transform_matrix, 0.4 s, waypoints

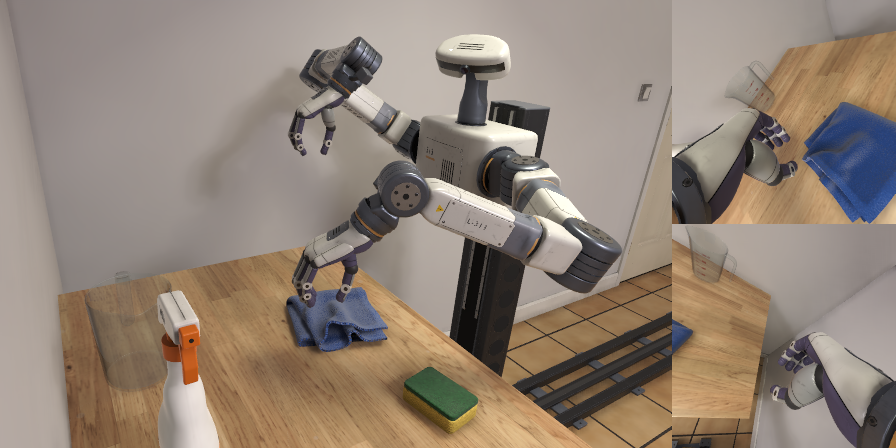R 490 -7 267, 0 0 -100, 97 -23 0, 32, tips 15 23 125, 21 70 125, 4 70 125, -13 71 122, -28 73 109. L 614 351 113, 1 -1 -100, -90 44 -1, 32, tips 15 -23 124, 21 -70 125, 4 -70 125, -13 -71 121, -28 -72 110. Camera 915 981 521, -41 -83 -38, -90 43 4
right matrix: 0.226 0.974 -0.003 0.490 0.974 -0.226 -0.001 -0.007 -0.001 -0.003 -1.000 0.267; gripper: 0.032; thumb: 0.015 0.023 0.125; index: 0.021 0.070 0.125; middle: 0.004 0.070 0.125; ring: -0.013 0.071 0.122; little: -0.028 0.073 0.109
left matrix: -0.437 -0.900 0.008 0.614 -0.900 0.437 -0.013 0.351 0.008 -0.013 -1.000 0.113; gripper: 0.032; thumb: 0.015 -0.023 0.124; index: 0.021 -0.070 0.125; middle: 0.004 -0.070 0.125; ring: -0.013 -0.071 0.121; little: -0.028 -0.072 0.110

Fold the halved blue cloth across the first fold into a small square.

right index: 0.021 0.071 0.125
left matrix: -0.201 -0.980 -0.001 0.621 -0.980 0.201 -0.001 0.351 0.001 0.001 -1.000 0.068; little: -0.028 -0.073 0.110
